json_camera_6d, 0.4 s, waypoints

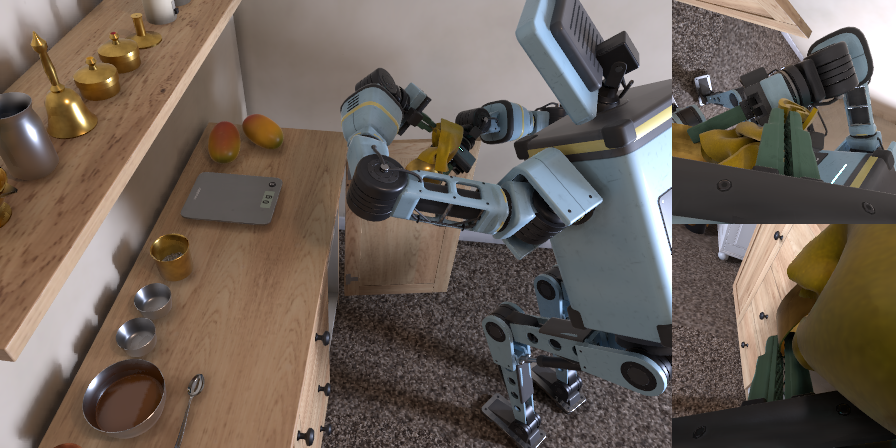R 253 -107 1355, -54 79 -30, -72 -61 -32, 4. L 232 -245 1324, 69 27 67, 61 -71 -34, 3. Camera 1687, 0 -71 -71
{"right": {"position": [0.253, -0.107, 1.355], "rotation": [0.438, -0.040, -0.898, -0.721, -0.612, -0.324], "gripper": 0.004}, "left": {"position": [0.232, -0.245, 1.324], "rotation": [-0.388, -0.647, 0.656, 0.611, -0.713, -0.343], "gripper": 0.003}}

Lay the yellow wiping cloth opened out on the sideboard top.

{"right": {"position": [0.253, -0.107, 1.355], "rotation": [0.438, -0.040, -0.898, -0.720, -0.613, -0.324], "gripper": 0.000}, "left": {"position": [0.242, -0.266, 1.321], "rotation": [-0.388, -0.648, 0.656, 0.612, -0.713, -0.343], "gripper": 0.000}}
